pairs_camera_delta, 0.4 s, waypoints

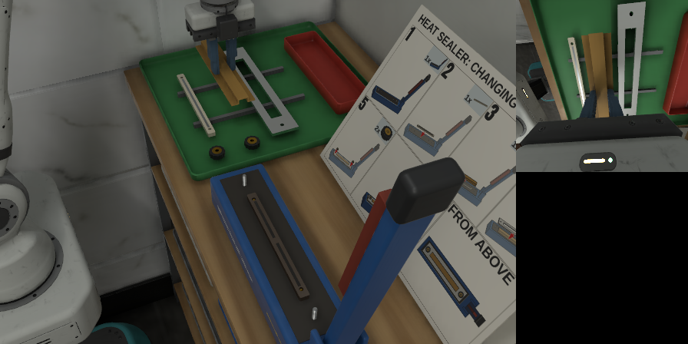R -63 -195 1079, 1 72 70, 93 -27 27, 20. Base. Camera 717, -1 -71 -70

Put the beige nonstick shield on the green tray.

position x=-1 y=+32 z=+49 rotation rx=+0.4 ry=+0.0 rz=+0.0 grip=-19 | base forward=+0 left=+0 turn_left=+0.0
